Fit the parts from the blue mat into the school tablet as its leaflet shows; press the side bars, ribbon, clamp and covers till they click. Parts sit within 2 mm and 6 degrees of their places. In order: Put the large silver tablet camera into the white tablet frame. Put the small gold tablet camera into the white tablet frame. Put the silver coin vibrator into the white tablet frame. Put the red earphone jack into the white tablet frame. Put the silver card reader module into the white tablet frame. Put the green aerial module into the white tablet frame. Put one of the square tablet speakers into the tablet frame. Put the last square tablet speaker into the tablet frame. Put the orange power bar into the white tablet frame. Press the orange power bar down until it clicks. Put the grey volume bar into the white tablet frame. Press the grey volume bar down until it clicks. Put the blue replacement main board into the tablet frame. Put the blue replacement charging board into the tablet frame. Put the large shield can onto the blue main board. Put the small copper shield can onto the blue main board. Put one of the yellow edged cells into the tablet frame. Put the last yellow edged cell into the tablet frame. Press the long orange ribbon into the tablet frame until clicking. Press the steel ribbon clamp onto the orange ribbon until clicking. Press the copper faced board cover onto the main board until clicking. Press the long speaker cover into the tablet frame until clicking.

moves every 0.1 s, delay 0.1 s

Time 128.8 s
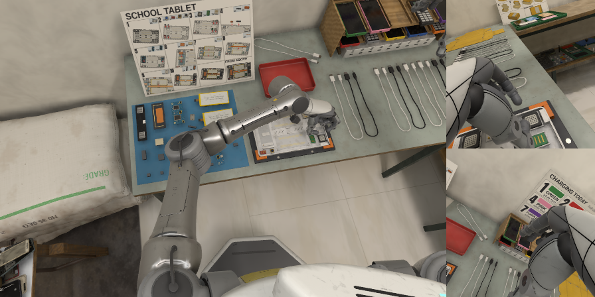C569 R609619366500600500494500600104t509490633i525612635m507613635r489613631e671607292 L583724353524591465404517480013t516470622i518429624m507453580r489457571e475680317

L470495491t500496499i500505498m500500498r500499498
L460495489501501502500t500498500i500502500m500500501r500500501
L453496487501501502500i500501500m500500501r500500501
L450497486501500502500t500496499i500503499m500500499r500500499
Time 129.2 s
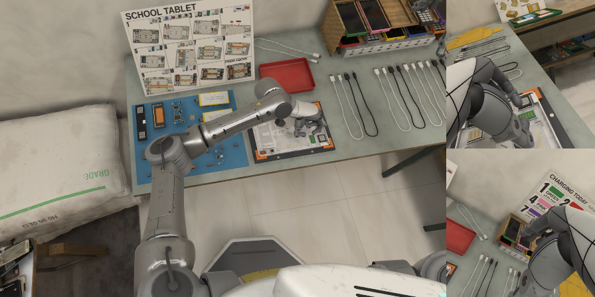C569 R609619366500600500494500600104t509490633i525612635m507613635r489613631e671607292 L568723350521592467403515480008t517467622i518432623m507453579r489457571e463681315

L449497486501500502500t500501500i500500501m499500500r500500501
L449497487501501502500t500500501i500500501r500500501e457495485
L449498487501501502500t500501501m500500502r500500501e458493484
L449498486
